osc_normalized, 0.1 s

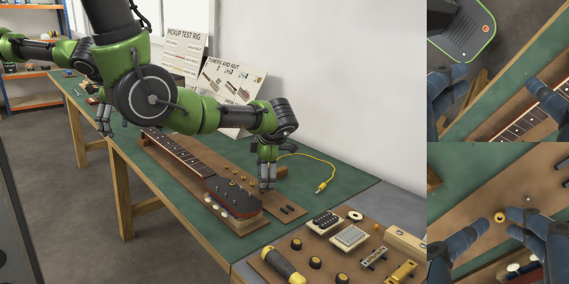R 532 -159 40, 0 0 -100, -45 -90 0, 19, tips 0 -19 145, 12 17 147, -12 17 147. L 223 187 150, 1 0 -100, 79 62 0, 65, tips 0 42 145, 12 -41 147, -12 -41 147. Base. Camera 13 -708 505, 49 77 -42, 85 -53 2

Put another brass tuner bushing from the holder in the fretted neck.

[0.002, 0.000, -0.019, 0.000, 0.000, 0.000, 0.71, 0.000, 0.000, 0.000, 0.000, 0.000, 0.000, 0.000, 0.000, 0.000, 0.000, 0.000, 0.000, 0.000, 0.000, 0.000, -0.05, 0.000, 0.000, 0.000, 0.000, 0.000, 0.000, 0.000, 0.000, 0.000, 0.000, 0.000, 0.000]
